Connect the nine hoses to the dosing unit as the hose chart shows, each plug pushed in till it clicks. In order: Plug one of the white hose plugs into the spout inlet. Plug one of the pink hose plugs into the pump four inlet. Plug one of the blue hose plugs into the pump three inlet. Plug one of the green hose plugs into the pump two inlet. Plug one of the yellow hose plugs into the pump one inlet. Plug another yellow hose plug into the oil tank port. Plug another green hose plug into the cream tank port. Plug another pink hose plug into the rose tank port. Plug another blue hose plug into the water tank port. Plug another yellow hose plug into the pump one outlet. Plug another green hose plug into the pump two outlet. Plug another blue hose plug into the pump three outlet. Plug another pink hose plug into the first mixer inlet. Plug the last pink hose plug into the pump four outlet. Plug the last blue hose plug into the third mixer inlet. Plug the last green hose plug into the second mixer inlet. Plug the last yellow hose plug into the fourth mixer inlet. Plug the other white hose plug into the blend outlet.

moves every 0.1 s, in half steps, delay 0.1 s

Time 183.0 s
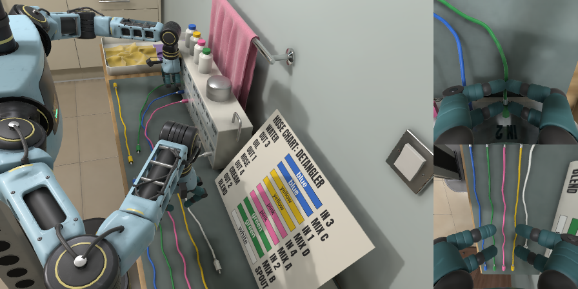C544 R493671372499600499594501534024t519480609i519520609m481520609r481480609e466616299 L474692526501600500471500596000t519507609i519493609m481489608r481511608e397636526

hold
Lr500497498
Lt500496497
Lt500498498i500503497m500502499r500498499
L496502498t500504499i500497498m500498500r500502500
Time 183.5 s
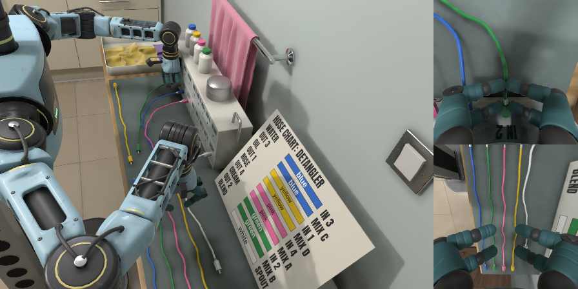C544 R493671372499600499594501534024t519480609i519520609m481520609r481480609e466616299 L474692526501600500471500596000t519507610i519492610m481489608r481512608e397636525

Lt500510499i500491499m500493501r500506501
Lt500512500i500489500m500492501r500508501
Lt500509500m500493501r500507501
Lr500504500
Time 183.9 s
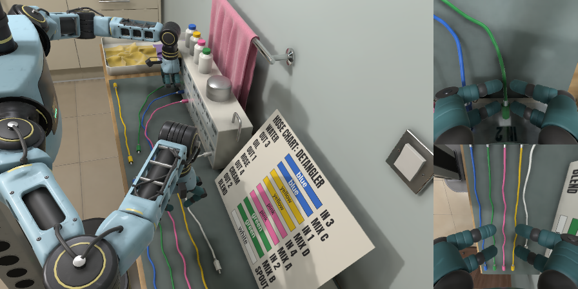C544 R493671372499600499594501534024t519480609i519520609m481520609r481480609e466616299 L473692526501600500471500596013t519515609i519486609m481484609r481516609e397636525

Lm500499500
L498498499
hold
hold
L496488498
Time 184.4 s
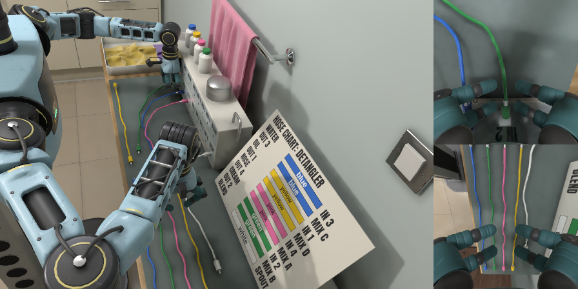C544 R493671372499600499594501534024t519480609i519520609m481520609r481480609e466616299 L473692526501600500471500596023t519520609i519481610m481480609r481520609e397636525

L496478498
L495472497
L492472498
L490478497
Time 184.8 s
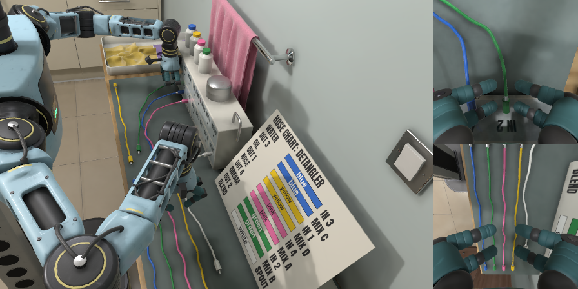C544 R493671372499600499594501534024t519480609i519520609m481520609r481480609e466616299 L473689526501600500471500596023t519520609i519481610m481480609r481520609e396635526

L491482496
L489488495498496499500
L485490495498494499500
L478490494500490500500
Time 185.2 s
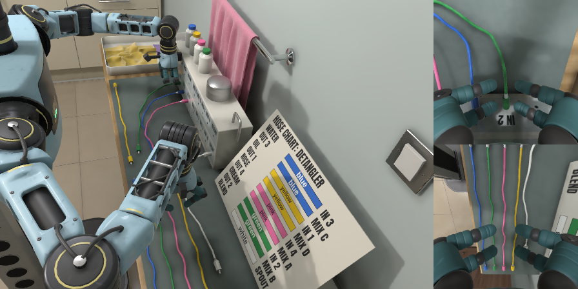C544 R493671372499600499594501534024t519480609i519520609m481520609r481480609e466616299 L472686525501600500470501595023t519520609i519481610m481480609r481520609e395634527

L474490494501484498500
L469492492501478498500
L460494490501472498500
L454494489500468500500
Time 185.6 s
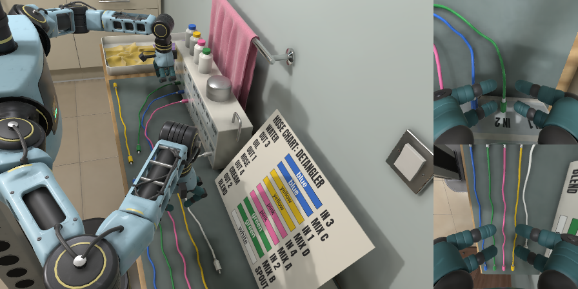C544 R493671372499600499594501534024t519480609i519520609m481520609r481480609e466616299 L467685524502600500460500592023t519520609i519481610m481480609r481520609e391633528

L450494489500464500500
L450496489500462500500
L452500490498460499500
L453500491497460501500
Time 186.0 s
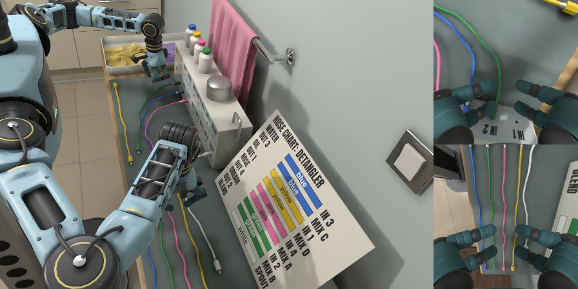C544 R493671372499600499594501534024t519480609i519520609m481520609r481480609e466616299 L459684523503600502442500581023t519520609i519481610m481480609r481520609e383630529

L455500492497460501500
L454500494499458502500
L456500495499456502500
L457500497499454502500
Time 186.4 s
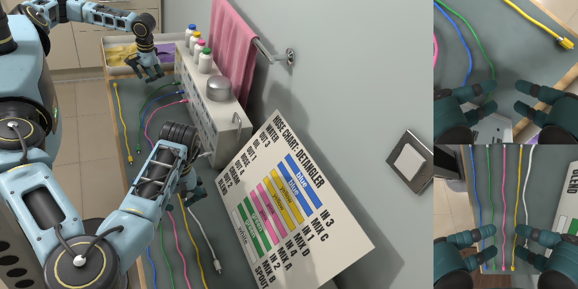C544 R493671372499600499594501534024t519480609i519520609m481520609r481480609e466616299 L451685521502600501424501564023t519520609i519481610m481480609r481520609e376625530

L459502498497454501500
L458504500497454501500
L460506501496454503500
L460504501496456503500
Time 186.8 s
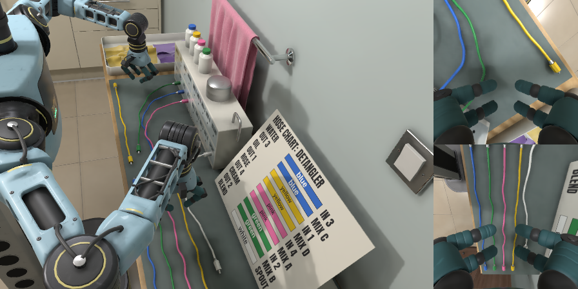C544 R493671372499600499594501534024t519480609i519520609m481520609r481480609e466616299 L444685521501600501409501541023t519520609i519481610m481480609r481520609e369619530

L459504498497456501500
L459504498497458501500
L459506498497460501500
L461506497497464501500
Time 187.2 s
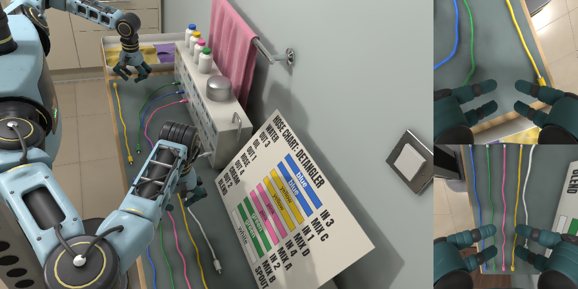C544 R493671372499600499594501534024t519480609i519520609m481520609r481480609e466616299 L437686521501600500401501516023t519520609i519481610m481480609r481520609e364613529

L463506498498466499500
L467504500498468499500
L467504500498470499500
L470504499500474500500
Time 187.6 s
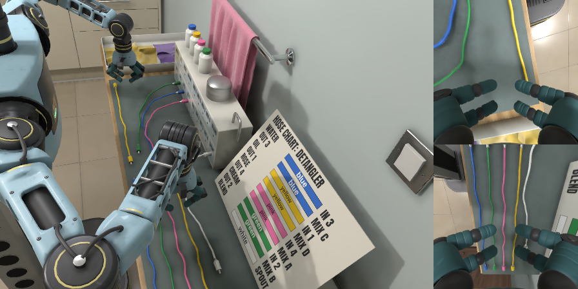C544 R493671372499600499594501534024t519480609i519520609m481520609r481480609e466616299 L431687521501600499400501495023t519520609i519481610m481480609r481520609e360606528

L469508496500478500500
L470508497499480502500
L474510499500482500500
L477510498500484500500
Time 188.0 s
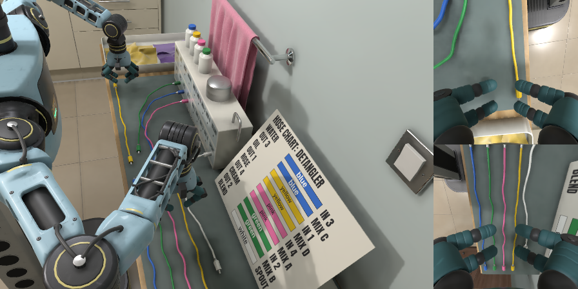C544 R493671372499600499594501534024t519480609i519520609m481520609r481480609e466616299 L426689520501600499402501482023t519520609i519481610m481480609r481520609e357601526

L479510499500486500500
L479510497500488500500
L481510498500488500500
L481510498500490500500
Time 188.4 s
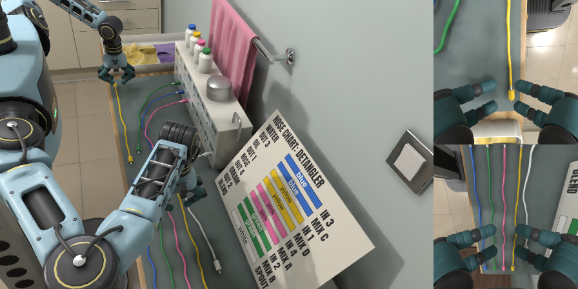C544 R493671372499600499594501534024t519480609i519520609m481520609r481480609e466616299 L423691520501600499404501474023t519520609i519481610m481480609r481520609e356598525

L484508497500490500500
L487504498
L494500499500496500500
L496500498
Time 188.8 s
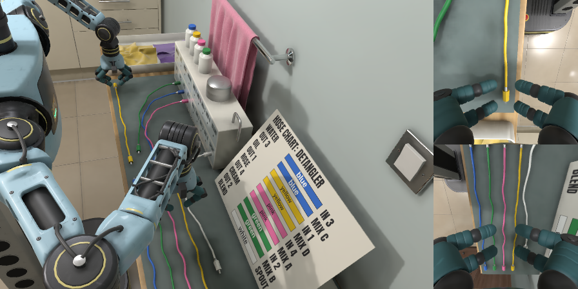C544 R493671372499600499594501534024t519480609i519520609m481520609r481480609e466616299 L420692520501600499405501469023t519520609i519481610m481480609r481520609e355597524

hold
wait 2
L498502499
L498506499
L499510497500498500500
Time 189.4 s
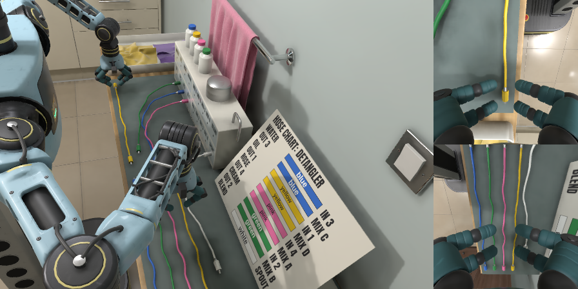C544 R493671372499600499594501534024t519480609i519520609m481520609r481480609e466616299 L420692520501600499405501468023t519520609i519481610m481480609r481520609e355597524

L499512497
L501514498
L500514500500498500500
L499514497
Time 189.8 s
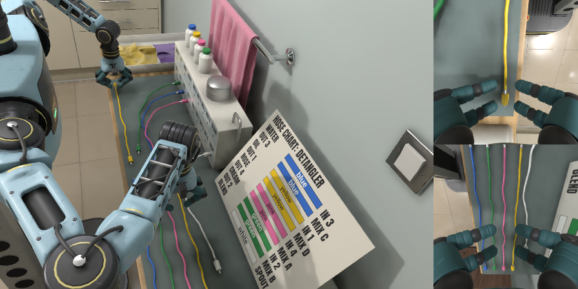C544 R493671372499600499594501534024t519480609i519520609m481520609r481480609e466616299 L421695520501600499405501467023t519520609i519481610m481480609r481520609e356598525

L499512497
L498512499
L498512499
L497514501
